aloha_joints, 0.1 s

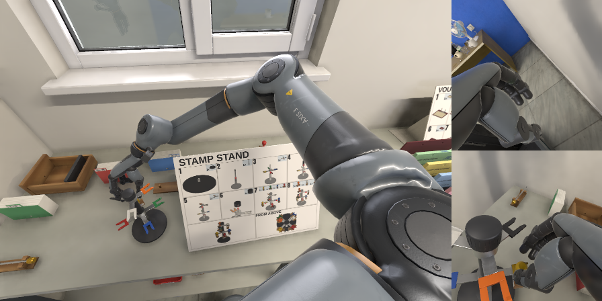R joints 91 40 -113 79 -17 35 127, 527 61 122, -35 14 -93, 39 92 -1, 26, tips 17 25 124, 25 68 125, 6 68 125, -13 40 66. L joints 108 102 -116 100 -81 114 -14, 378 445 262, 0 0 -100, 91 -42 0, 42, tips 16 -18 123, 26 -76 124, 6 -76 124, -13 -40 67. Torso joints 619. Base. Camera 120 -40 626, 61 -35 -72, -49 -87 0
[1.893, 1.773, -2.027, 1.739, -1.418, 1.991, -0.241, 0.44, 0.016, -0.018, 0.123, 0.026, -0.076, 0.124, 0.006, -0.076, 0.124, -0.013, -0.040, 0.067, 1.581, 0.707, -1.981, 1.381, -0.292, 0.609, 2.213, 0.27, 0.017, 0.025, 0.124, 0.025, 0.068, 0.125, 0.006, 0.068, 0.125, -0.013, 0.040, 0.066, 0.619, 0.000, 0.000, 0.000]

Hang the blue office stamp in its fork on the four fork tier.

[1.893, 1.772, -2.027, 1.739, -1.418, 1.991, -0.241, 0.43, 0.016, -0.018, 0.123, 0.026, -0.077, 0.124, 0.006, -0.076, 0.124, -0.013, -0.040, 0.067, 1.597, 0.704, -1.979, 1.363, -0.285, 0.632, 2.221, 0.27, 0.017, 0.025, 0.124, 0.026, 0.069, 0.125, 0.006, 0.068, 0.125, -0.013, 0.040, 0.067, 0.619, 0.000, 0.000, 0.000]
